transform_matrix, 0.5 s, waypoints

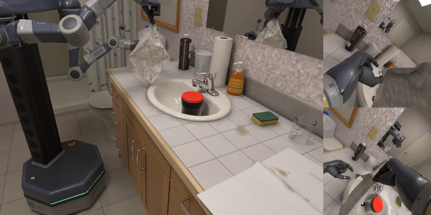R 549 233 1163, 13 22 -97, 49 83 26, 0, tips 7 46 124, 19 42 122, 6 46 64, -10 42 58, -22 41 52. L 515 332 1001, 91 -38 -16, -39 -92 -3, 20, tips 15 -22 124, 16 -71 126, 6 -44 74, -10 -40 66, -22 -39 60. Camera 967 -859 1324, -27 83 -49, 94 33 3
right matrix: -0.861 0.492 0.131 0.549 0.509 0.832 0.220 0.233 -0.001 0.256 -0.967 1.163; gripper: 0.000; thumb: 0.007 0.046 0.124; index: 0.019 0.042 0.122; middle: 0.006 0.046 0.064; ring: -0.010 0.042 0.058; little: -0.022 0.041 0.052
left matrix: 0.137 -0.386 0.912 0.515 -0.086 -0.922 -0.378 0.332 0.987 -0.026 -0.160 1.001; gripper: 0.020; thumb: 0.015 -0.022 0.124; index: 0.016 -0.071 0.126; middle: 0.006 -0.044 0.074; ring: -0.010 -0.040 0.066; little: -0.022 -0.039 0.060

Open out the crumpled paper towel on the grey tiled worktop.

right matrix: -0.838 0.526 0.146 0.559 0.546 0.810 0.216 0.232 -0.004 0.260 -0.966 1.164; thumb: 0.015 0.054 0.123; index: 0.018 0.042 0.122; middle: 0.006 0.044 0.065; ring: -0.010 0.042 0.057; little: -0.021 0.041 0.052
left matrix: 0.147 -0.345 0.927 0.519 -0.058 -0.939 -0.340 0.326 0.987 -0.003 -0.158 1.000; index: 0.015 -0.071 0.126; little: -0.021 -0.039 0.059
